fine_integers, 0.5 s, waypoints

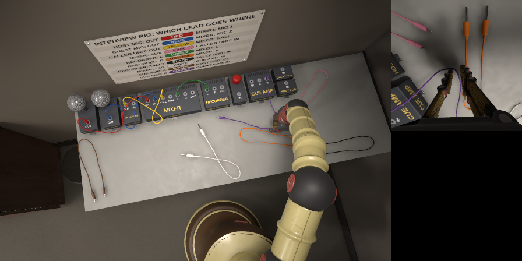R 652 -115 34, 0 0 -100, -100 5 0, 20. Base. Camera 327 219 1294, 21 3 -98, 11 -99 -1
65217,-11493,3389,-21582,22781,56,2028,0,0,0

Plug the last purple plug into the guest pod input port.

65685,-4992,9241,-21653,22754,0,2432,-23,39,7
